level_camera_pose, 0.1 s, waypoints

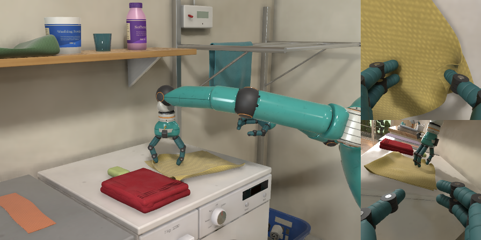R 257 381 1473, -84 17 -52, -54 -33 77, 45, tips 0 -32 145, 12 30 146, -12 30 146. L -48 450 1301, 1 100 1, -99 1 13, 66, tips 0 43 145, 12 -40 146, -12 -39 146. Camera 1317, 0 23 97, 100 0 0
R564595618416517448446467577045t500500500i500500500m500500500 L488612575501600501401501513066t500500500i500500500m500500500

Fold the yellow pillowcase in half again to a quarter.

R564595618416518449446467578045 L488613575501600501401500514039t500485499i500514499m500513499
